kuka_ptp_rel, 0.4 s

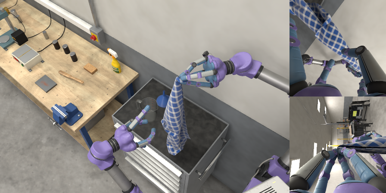R joints 19 142 100 33 55 -46, 523 -252 761, 60 80 5, -57 47 -68, 0, tips 0 -9 181, 13 2 182, 1 10 184, -12 -2 181. L joints 73 -10 65 -143 134 0, 611 -91 502, -30 -94 -19, 95 -29 -5, 39, tips 0 30 179, 146 0 157, 0 -29 179, -144 0 159. Camera 166 390 1640, 40 -43 -81, -80 -60 -7

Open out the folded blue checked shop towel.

R: PTP_REL {A1 -0.46, A2 0.14, A3 0.45, A4 1.24, A5 -0.22, A6 13.45}
L: PTP_REL {A1 4.70, A2 -0.35, A3 -1.69, A4 0.99, A5 -2.18, A6 4.25}
L: GRIP(39.7)
